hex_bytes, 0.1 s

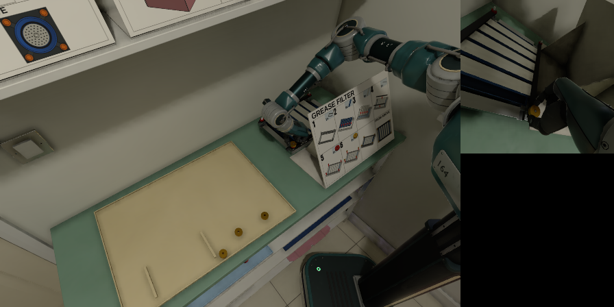R 207 741 679, 1 100 0, 95 -1 32, 11, tips 16 28 124, 16 63 125, 7 44 63, -10 42 56, -22 41 51. Base. Camera 1649, -5 76 65, 100 7 0

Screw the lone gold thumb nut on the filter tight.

8048027FE7FD7FC855FFF800800800800800800800800800800800800800800800800800800
